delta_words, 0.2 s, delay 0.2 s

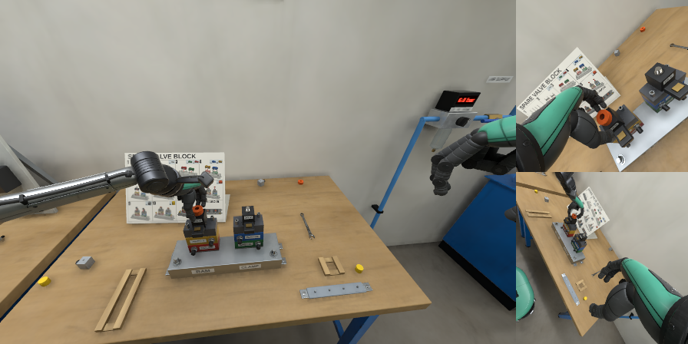R 298 154 191, 1 100 -1, -60 1 80, 54, tips 15 13 124, 24 81 125, 6 81 125, -10 40 66, -21 39 60. L -179 376 399, 2 100 0, -9 0 -100, 44, tips 15 -17 124, 24 -76 125, 6 -76 125, -10 -39 63, -22 -39 56. Base. Camera 598, 0 52 85, 100 -1 0

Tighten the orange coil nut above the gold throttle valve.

R away 1 open 1t500500500r500500499l500500500 L right 1 up 2 away 3 ccw 51 tipleft 1 close 10t500496500i500504500m500504500r500499503l501500504 B500500500
